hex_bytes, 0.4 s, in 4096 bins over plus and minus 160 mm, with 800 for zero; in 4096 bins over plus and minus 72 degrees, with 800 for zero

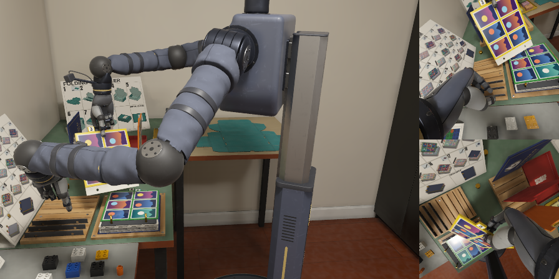R -347 401 1101, 31 75 -58, -43 65 62, 0, tips 15 38 124, 24 53 125, 6 54 125, -10 43 56, -22 42 51. L -371 504 828, 23 97 7, 43 -4 -90, 1, tips 15 -35 124, 16 -58 126, 6 -43 74, -10 -40 66, -21 -39 60. Base. Camera 631, 1 35 94, 100 -2 0

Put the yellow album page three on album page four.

66778BA58A549198F2FFF8008008008008008008008008008008008008008008007437C27BC8086A39CAFED800800800800800800800800800800800800800800800800800800
